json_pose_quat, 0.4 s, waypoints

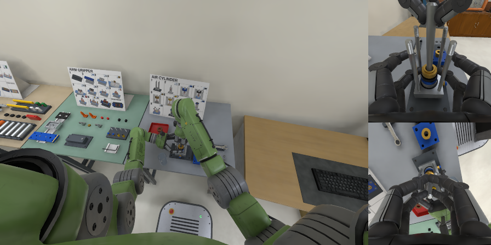R 452 64 182, 0 0 -100, -94 35 0, 0, tips 18 -6 143, 18 4 142, -18 11 146, -18 -10 146. L 459 83 98, 0 -97 -26, -100 0 0, 73, tips 18 44 147, 18 -44 147, -18 -22 146, -18 22 147. Base. Camera 106 12 828, 58 8 -81, 14 -99 0
{"right": {"position": [0.452, 0.064, 0.182], "rotation": [0.001, 0.569, -0.823, -0.002], "gripper": 0.000, "thumb": [0.018, -0.006, 0.143], "index": [0.018, 0.004, 0.142], "middle": [-0.018, 0.011, 0.146], "ring": [-0.018, -0.010, 0.146]}, "left": {"position": [0.459, 0.083, 0.098], "rotation": [0.431, 0.562, -0.560, 0.430], "gripper": 0.073, "thumb": [0.018, 0.044, 0.147], "index": [0.018, -0.044, 0.147], "middle": [-0.018, -0.022, 0.146], "ring": [-0.018, 0.022, 0.147]}, "base": [0.000, 0.000, 0.000]}

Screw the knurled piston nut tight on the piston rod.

{"right": {"position": [0.466, 0.065, 0.183], "rotation": [-0.001, 0.843, -0.538, 0.001], "thumb": [0.018, 0.012, 0.132], "index": [0.018, -0.021, 0.126], "middle": [-0.018, -0.024, 0.124], "ring": [-0.018, 0.024, 0.124]}, "left": {"position": [0.459, 0.084, 0.098], "rotation": [0.431, 0.562, -0.561, 0.430], "index": [0.018, -0.045, 0.147], "middle": [-0.018, -0.015, 0.145], "ring": [-0.018, 0.014, 0.145]}}
